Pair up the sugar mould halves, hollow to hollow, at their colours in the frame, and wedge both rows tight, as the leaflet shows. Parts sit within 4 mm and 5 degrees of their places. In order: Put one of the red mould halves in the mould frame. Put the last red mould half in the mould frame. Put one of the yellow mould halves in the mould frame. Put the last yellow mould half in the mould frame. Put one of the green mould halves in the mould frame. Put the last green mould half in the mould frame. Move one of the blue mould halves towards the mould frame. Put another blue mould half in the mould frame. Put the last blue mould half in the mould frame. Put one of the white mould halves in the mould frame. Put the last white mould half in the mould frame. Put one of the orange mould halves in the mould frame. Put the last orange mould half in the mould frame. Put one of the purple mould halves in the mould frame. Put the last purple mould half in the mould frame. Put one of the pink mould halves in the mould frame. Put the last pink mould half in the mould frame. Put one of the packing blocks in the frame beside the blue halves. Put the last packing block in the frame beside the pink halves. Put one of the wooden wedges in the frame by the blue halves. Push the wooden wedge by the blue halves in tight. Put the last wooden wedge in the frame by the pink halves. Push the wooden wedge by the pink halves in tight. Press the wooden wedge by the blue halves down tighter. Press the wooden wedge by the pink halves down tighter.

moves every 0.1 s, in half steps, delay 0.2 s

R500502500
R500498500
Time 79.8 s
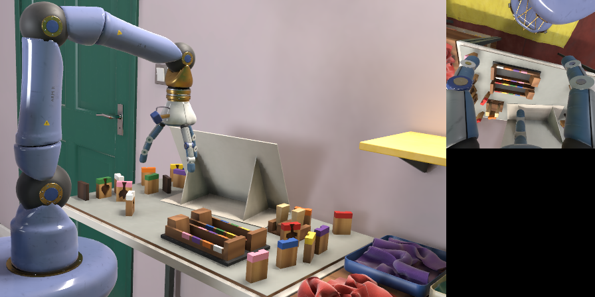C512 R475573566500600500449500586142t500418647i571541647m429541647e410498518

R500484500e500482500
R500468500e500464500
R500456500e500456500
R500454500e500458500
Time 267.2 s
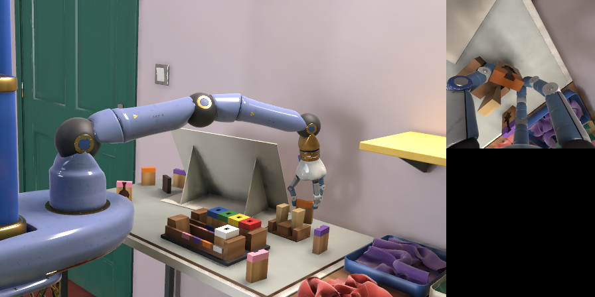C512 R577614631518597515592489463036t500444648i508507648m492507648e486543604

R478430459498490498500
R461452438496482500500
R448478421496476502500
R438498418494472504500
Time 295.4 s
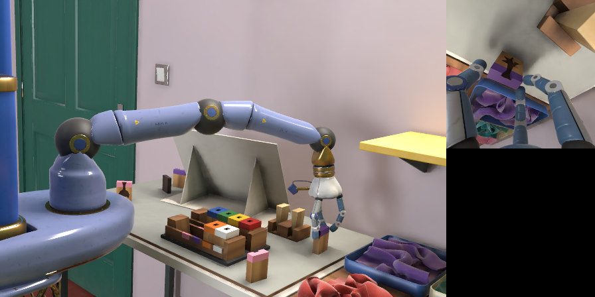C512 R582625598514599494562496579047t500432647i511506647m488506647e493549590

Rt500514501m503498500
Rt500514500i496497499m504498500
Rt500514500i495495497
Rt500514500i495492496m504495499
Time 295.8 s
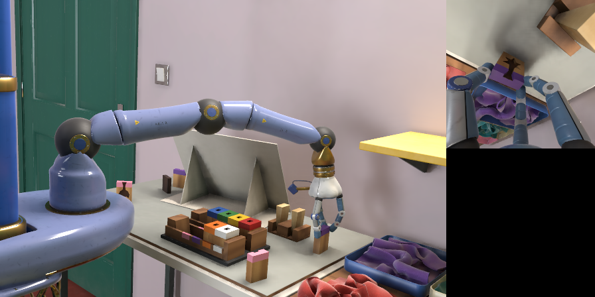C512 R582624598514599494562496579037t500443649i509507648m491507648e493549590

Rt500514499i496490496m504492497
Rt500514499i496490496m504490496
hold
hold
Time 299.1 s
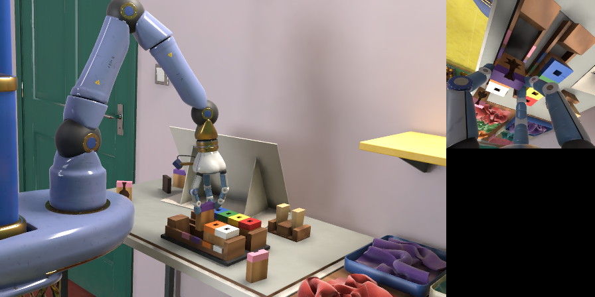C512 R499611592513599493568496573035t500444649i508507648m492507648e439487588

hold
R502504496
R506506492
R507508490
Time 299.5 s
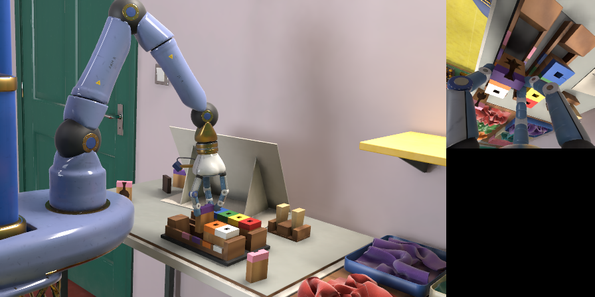C512 R500612592513599494568496573035t500444649i508507648m492507648e439487588

R506510492
R504512496
R502512498
hold
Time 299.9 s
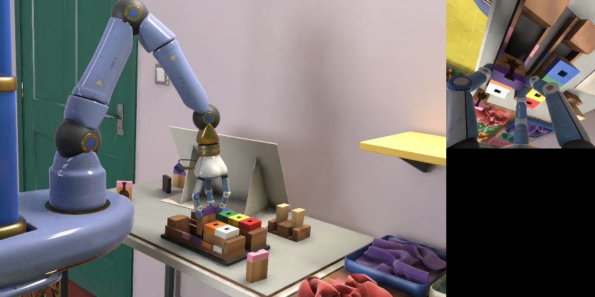C512 R501613590513599494568496573035t500444649i508507648m492507648e441488588

hold
hold
R500508500
R502512500
R502512500
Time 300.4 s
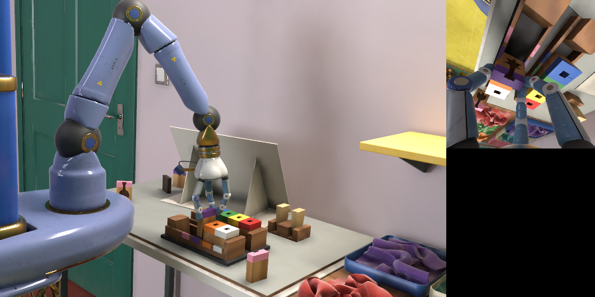C512 R501614590513599494568496573035t500444649i508507648m492507648e442488589

R500512500
R500516500
R504522500
R504522498
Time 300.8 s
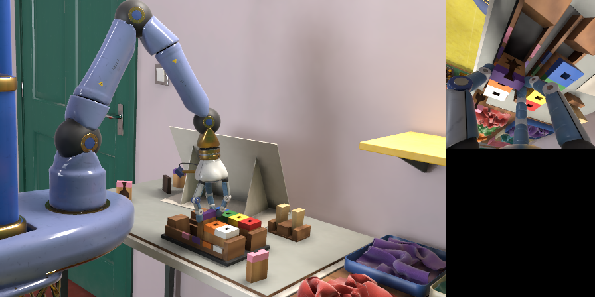C512 R501616590513599494568496573035t500444648i508507648m492506648e444489590

R502522498
R502518498
R502514498
R502510496
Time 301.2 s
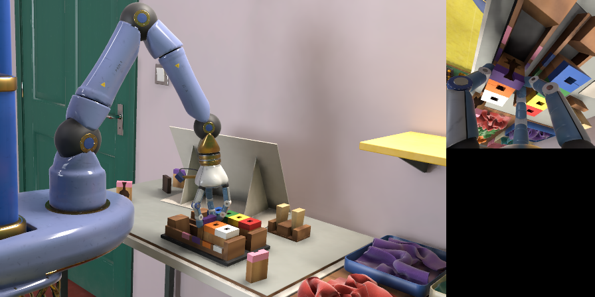C512 R502620590513599493568496573035t500444648i508506648m492506648e447491591

R502508496
R502508496
R500508498
Re500504506
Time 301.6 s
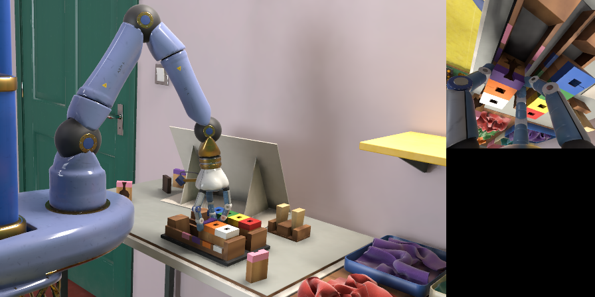C512 R502621589513599494568496573035t500444648i508506648m492506648e448492591

hold
hold
hold
Rt500489498i503502500m495500500
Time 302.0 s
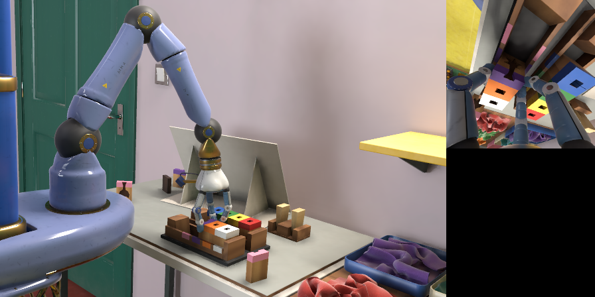C512 R502622589513599494568496573035t500444648i508506648m492506648e448492592

Rm495499500
Rt500489498m494498500
Rt500491498i502501500m495499499
Rt500495500i500499500m496500500
Ri499499500m497502499
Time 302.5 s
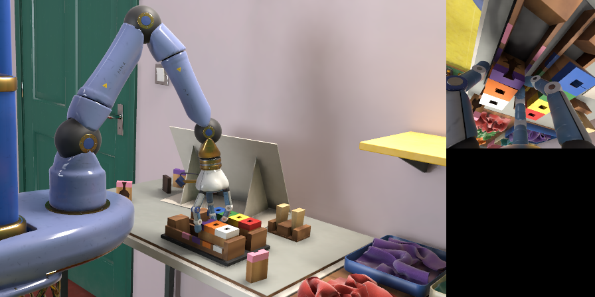C512 R502621589513599494568496573048t500432646i510508647m487506648e448492592

R500504500t500499501m501503499
Rt500498500m504502499
Rt500497500m504500500
Rt500496500
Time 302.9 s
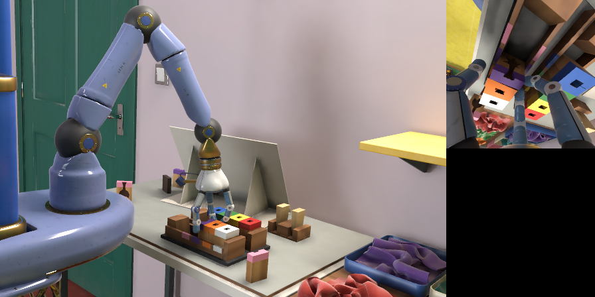C512 R502622589513599494568496573052t500428647i510508648m485508647e448492592

hold
Rt500497500
Rm501498499
R502498500
R504490502m501497499
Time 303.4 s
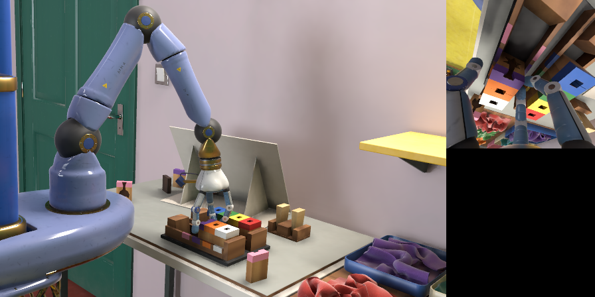C512 R502622589513599494568496573054t500422646i510508648m488508647e448492592

R504484504m500498499
R502478502m499500500
R502468500t500502500m500501501
R498458502500498502500t500505500i501500500
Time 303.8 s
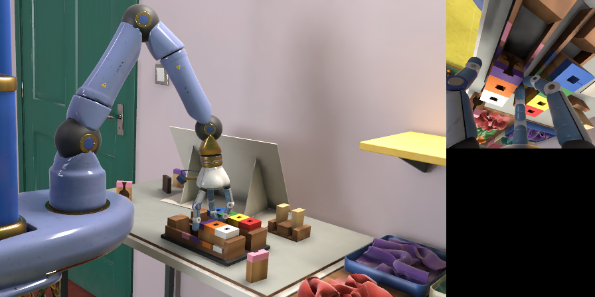C512 R503618590513599494568496573053t500422646i510507647m489505646e446491591

R491452518500490504500t500505500m500501500
R484450531502484504500t500504500i502499499
R480458537502478506500t500503500
R480470533502476506500
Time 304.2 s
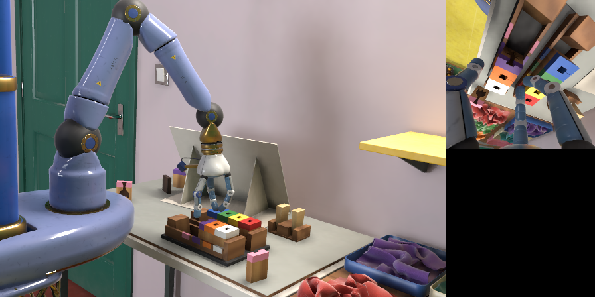C512 R502608592512599495564496577050t500427647i510507647m488506647e438486586

R487486521500484504500
hold
hold
hold
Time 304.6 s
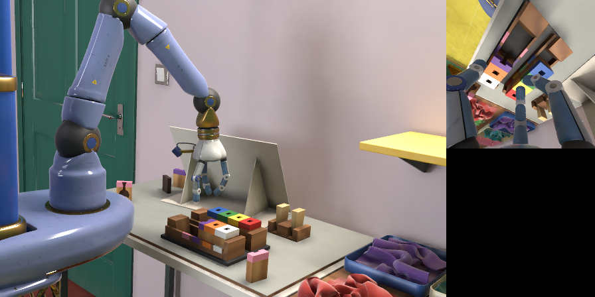C512 R498602598510599496554498584049t500430647i512506646m488507646e434485584

B500502500
B500510500
B500520500
R496502504500500500500 B500530500
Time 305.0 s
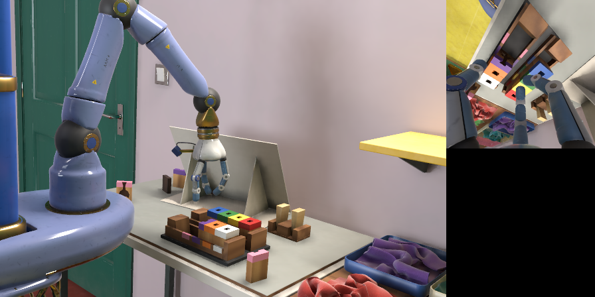C512 R497602599509600497554498584049t500430647i512506646m488507646e433485585

B500538500
R500504500 B499543500
B499546500
B500546500
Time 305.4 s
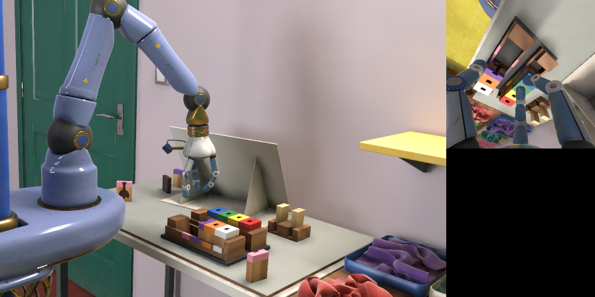C512 R487602608509600497554498584049t500430647i512506646m488507646e422485595

B500543500
B500538500
B499530500
B499520500
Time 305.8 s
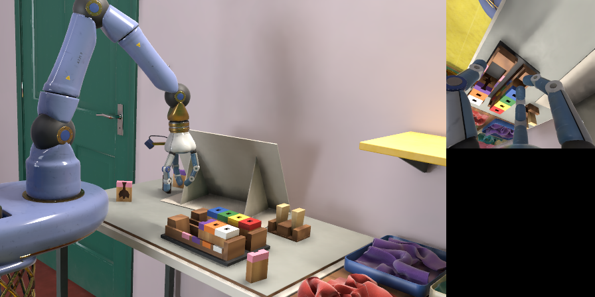C512 R472602622509600497554498584049t500430647i512506646m488507646e408485607

B500509501
hold
hold
hold
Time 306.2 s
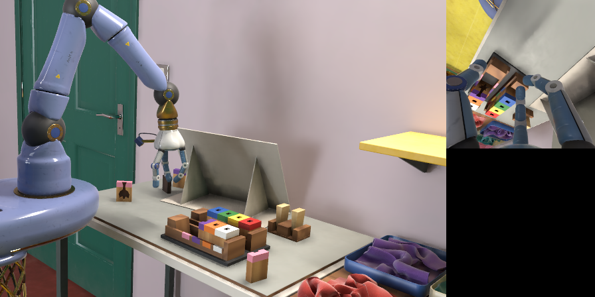C512 R468602625509600497554498584049t500430647i512506646m488507646e404485611

R487500515500492500500
R474500533498484500500
R463500550498478500500
R456502562498474502500
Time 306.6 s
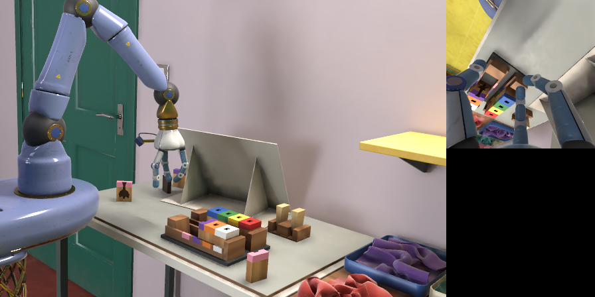C512 R465602628510599497549498587049t500430647i512506646m488507646e402484611

R450502569498468502500
R446502577498464502500
R442502579498462502500
R442506577498462502500
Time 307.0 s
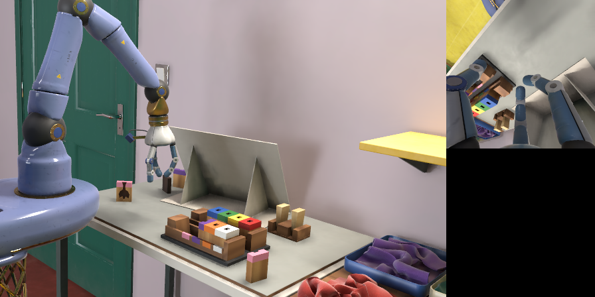C512 R454601643510599497528500596049t500430647i512506646m488507646e399484612

R442504577498464502500
R442502579498464502500
R442504577498464502500
R442504577498464502500
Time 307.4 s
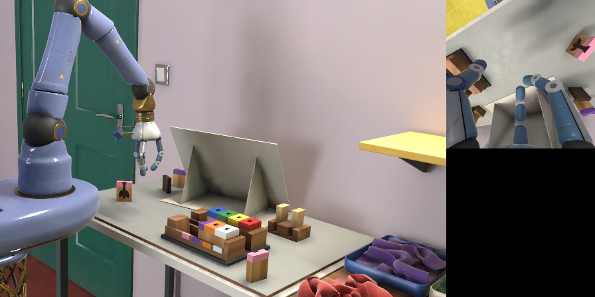C512 R443601658510599497504503600049t500430647i512506646m488507646e396484616

R440502577498462502500
R440500577498462502500
R446500579500464502500
R453502584500464502500
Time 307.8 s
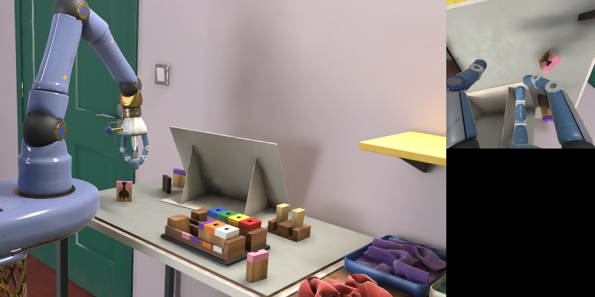C512 R430601674510599497476505597049t500430647i512506646m488507646e394486623

R467504584498464500500
R483506585498464500500
R505506586500462500500e509532557
R525506590500462500500
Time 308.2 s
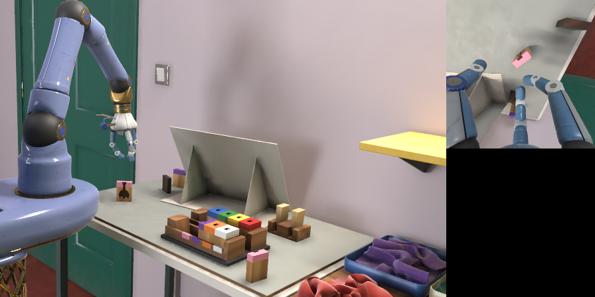C512 R421601692511599498451507587049t500430647i512506646m488507646e394491633

R543506591500464498500
R555510591500466498500
R561510586500466498500
R566510582500466498500
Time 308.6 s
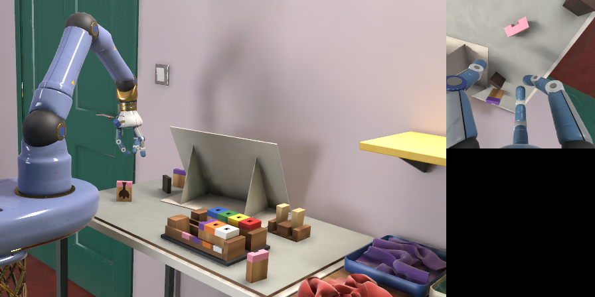C512 R428602714511599499427509568049t500430647i512506646m488507646e399501646

R568514580502468496500
R570520576502472496500
R575528564502480498500
R575534552502490500500
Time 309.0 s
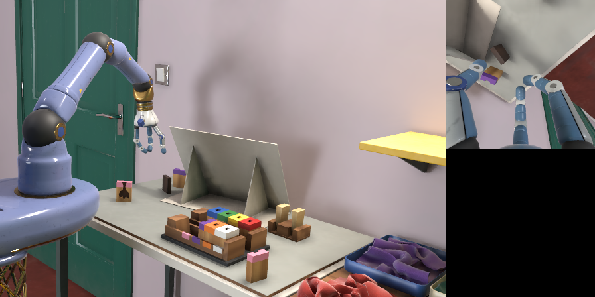C512 R441604732513599501413511548049t500430647i512506646m488507646e408517658

R566538536502496500500
R551540521
R536540508
R524536501
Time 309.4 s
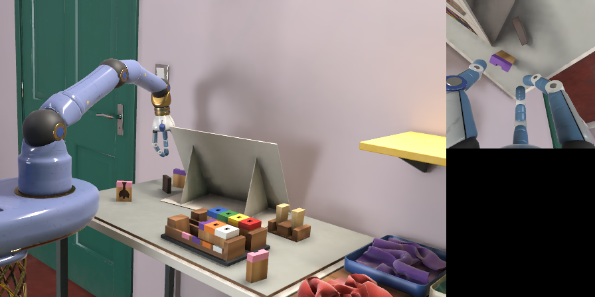C512 R455611740512599501411510544049t500430647i512506646m488507646e416535665

R512522499
hold
hold
hold
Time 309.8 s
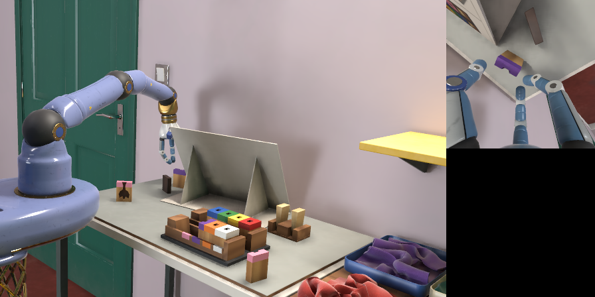C512 R458615740512599502411510544049t500430647i512506646m488507646e418539665

R504514498
R506526496500498500500
R504530496
R502528496
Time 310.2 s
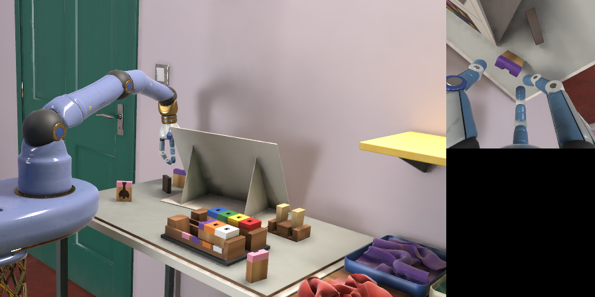C512 R458617740512599502411510544049t500430647i512506646m488507646e418540665

R502524496
R502522498
R502518498
R504516498
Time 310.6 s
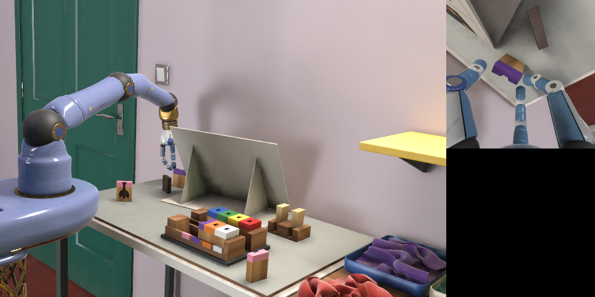C512 R459622739512599502410510543049t500430647i512506646m488507646e419541666

hold
hold
hold
hold
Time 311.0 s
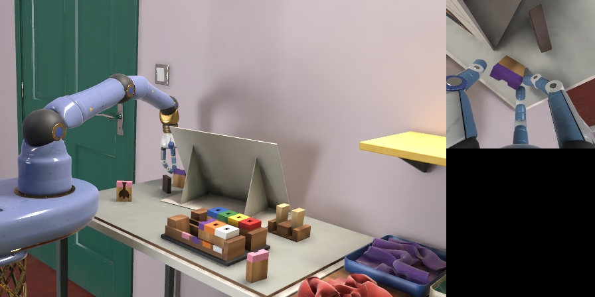C512 R459624739512599502410510543049t500430647i512506646m488507646e419542666

hold
R498508502
R496512504
hold
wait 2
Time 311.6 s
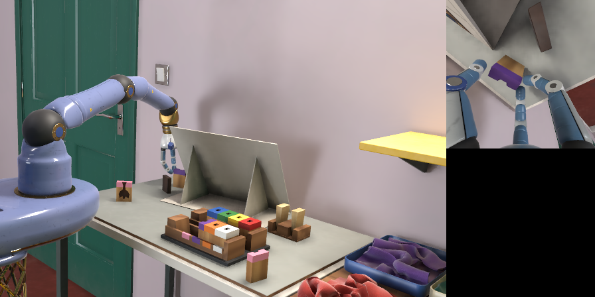C512 R459625739512599502410510543049t500430647i512506646m488507646e419543666

Rt500514502i497498500m503498500
hold
Rt500514501i496498500m503498500
Rt500514500m503498500
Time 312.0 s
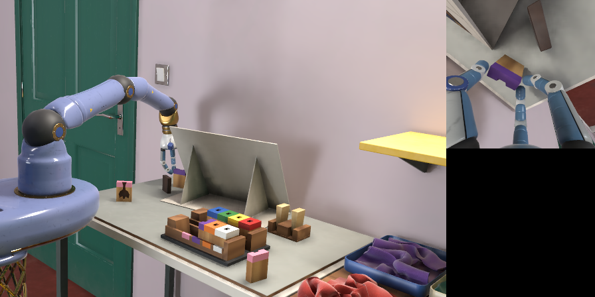C512 R459625739512599502410510543040t500439648i510506647m490506647e419543666

R500504500498500500500t500514500m503498500
Rt500514500i498496500m503497500
Rt500514499i498493499m502494499
Rt500514499i498491498m502491498
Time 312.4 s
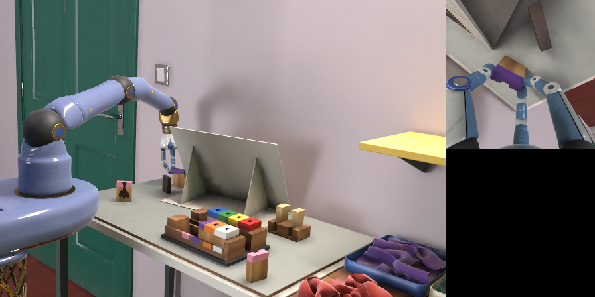C512 R459625739513599501410511543038t500445648i509508648m491508648e419543666

Rt500514499i496490496m504490496
hold
hold
R498494500
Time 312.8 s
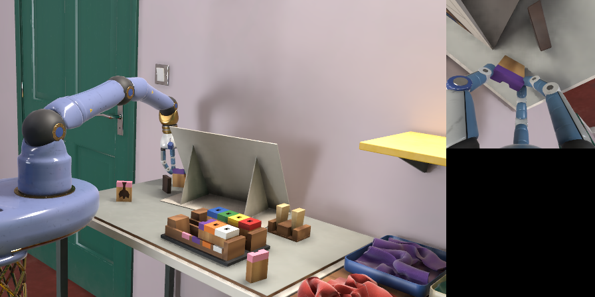C512 R459625740512599501410511543036t500445648i509507648m491507648e419543666

R496480502
R496464502
R494452500
R492438500
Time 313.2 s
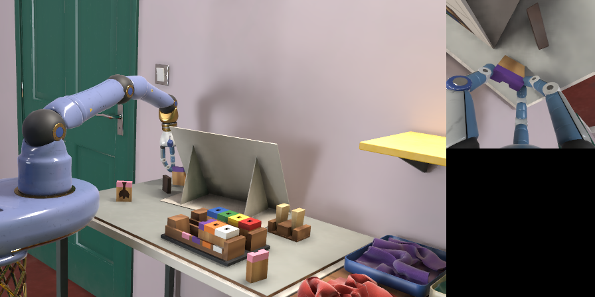C512 R458620740512599501410511543036t500444648i509507648m491507648e418541666

R484428499500502500500
R465430488500504500500
R445442473500506500500
R430462454500512502500
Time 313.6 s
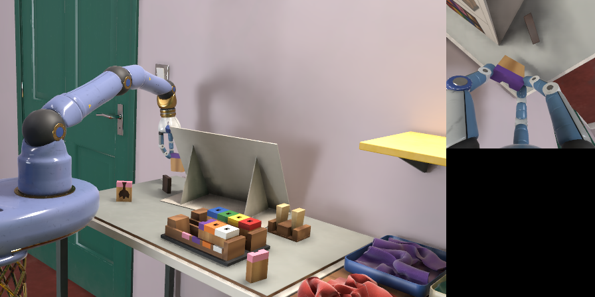C512 R454606739513599502411511545036t500444648i509507648m491507648e416531663

R425482438500518502500
R430496430502524502500e451416453
R436500426502530504500
R438502420500534504500
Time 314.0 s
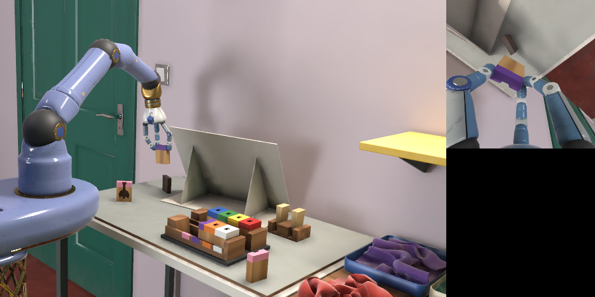C512 R439600727512599502417509555036t500445648i509507648m491507648e406511653

R437504414500534504500
R437504410502536504500
R441502411502536502500
R453502411500536502500
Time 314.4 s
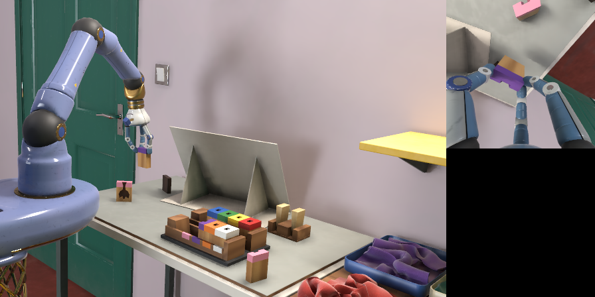C512 R426600709510599501434506575036t500445648i509507648m491507648e397497641

R469502410500536504500
R497502410500536504500
R523502409498536502500
R547502414498534502500
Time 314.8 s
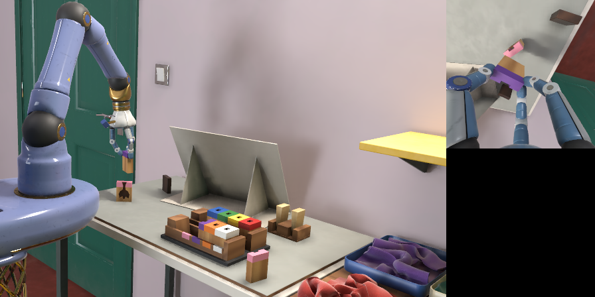C512 R420599690509600501455503589036t500445648i509507648m491507648e393488627

R561502419500530502500
R565504419500528502500
R563508419498530502500
R563508419498530502500
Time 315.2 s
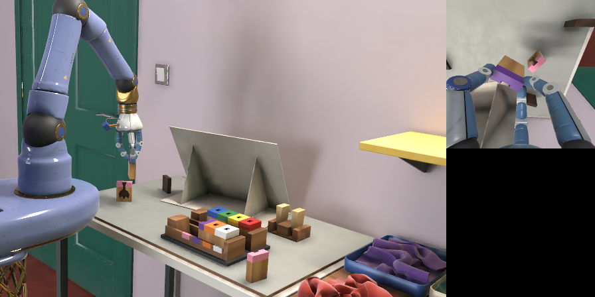C512 R432599672507600499477502597036t500445648i509507648m491507648e394485618

R562506421498528500500
R564506421498528500500
R564506421500528500500
R566504422500530500500
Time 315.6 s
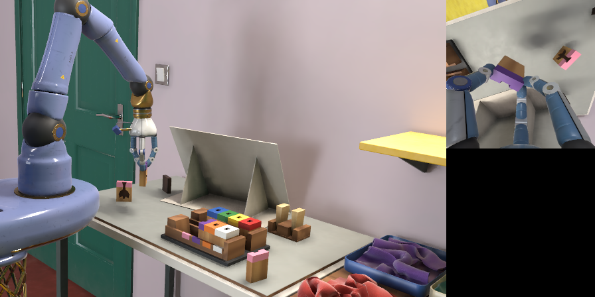C512 R445600655506600498499503600036t500445648i509507648m492507648e398484613

R565502419498530500500
R562502421498528498500
R560504423498528498500
R560508423498528500500
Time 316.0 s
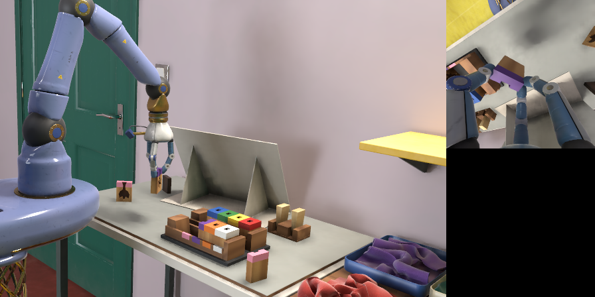C512 R460600638505600497520502598036t500445648i509507648m492507648e402484611

R564510423498528500500e534510510
R566508422498528498500
R568506422498530498500
R566504422498530498500
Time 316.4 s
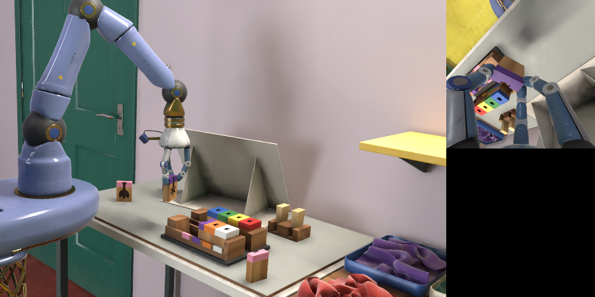C512 R475601619504600495543503590036t500445648i509507648m492507648e409487612

R566506424498528500500
R564512425500526498500
R560522427500526498500
R545532444498520498500
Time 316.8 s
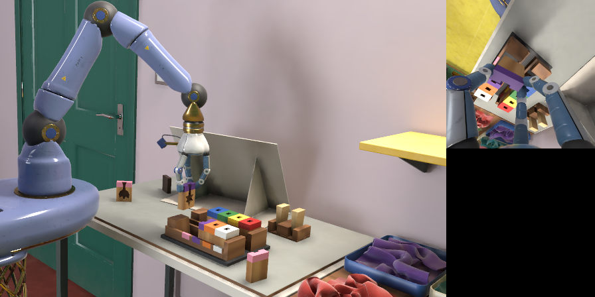C512 R488602605502600494559503581036t500445648i508507648m492507648e421491612

R530540464498512498500
R515542483498506498500
R504538492
R500524500
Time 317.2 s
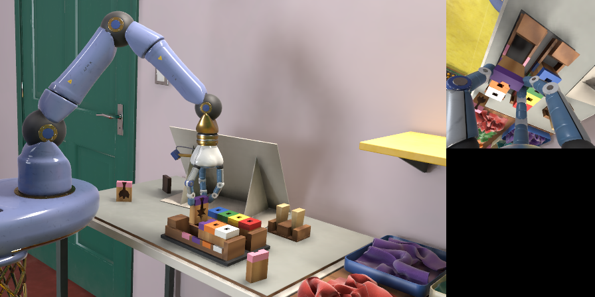C512 R495610596502600493567504574036t500445648i508507648m492507648e430497612

hold
hold
hold
hold
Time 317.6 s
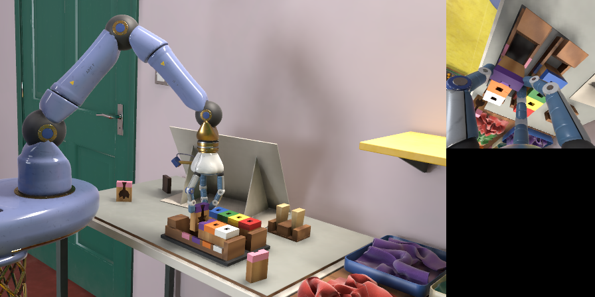C512 R495612596503600493567503574036t500445648i508507648m492507648e432498612

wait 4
R502506498500502500500
R504508496
R506508494
R506508492
R504512494
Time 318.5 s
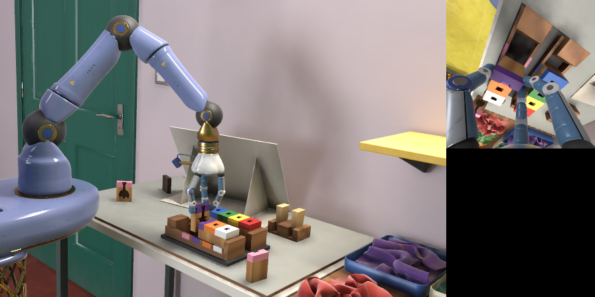C512 R496612595503600493568503573036t500445648i508507648m492507648e433498612

R502514498
hold
hold
hold
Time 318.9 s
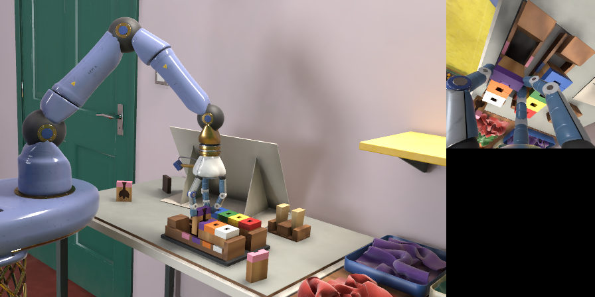C512 R497614594503600493568503573036t500445648i508507648m492507648e434499612

R500506500
R500510498502500502500
R500512498
R500512498
R498516500
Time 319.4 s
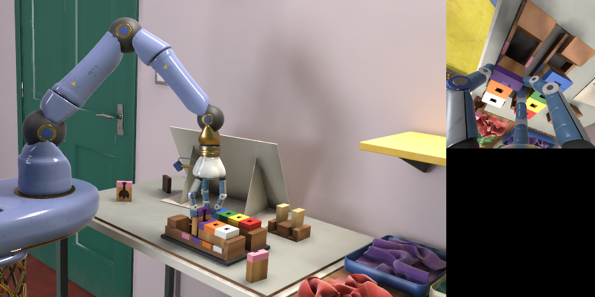C512 R497615594502600494568504573036t500445648i508507648m492507648e435500611

R498522502
R500524500
R500522498
R502516498
